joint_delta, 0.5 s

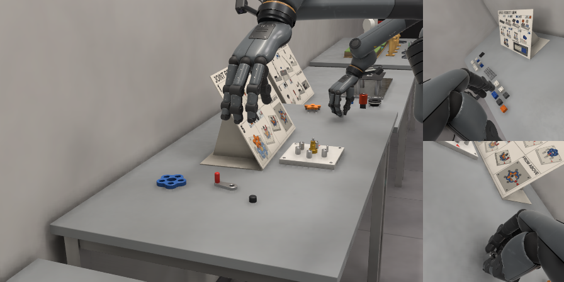R joints 36 118 -65 117 147 -32 -70, 405 -429 851, 0 0 -100, 68 74 0, 7, tips 17 35 124, 25 60 125, 6 57 125, -13 40 61. L joints 64 135 -67 105 83 -79 75, 348 698 1154, 0 0 -100, -15 -99 0, 96, tips 17 13 122, 29 -106 123, 6 -107 125, -18 -107 121. Torso joints 607. Camera 48 1517 1373, 39 -87 -31, -91 -40 -3

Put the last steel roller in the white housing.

R520481559600423446532493t501510497i500495498m500495497r500501496
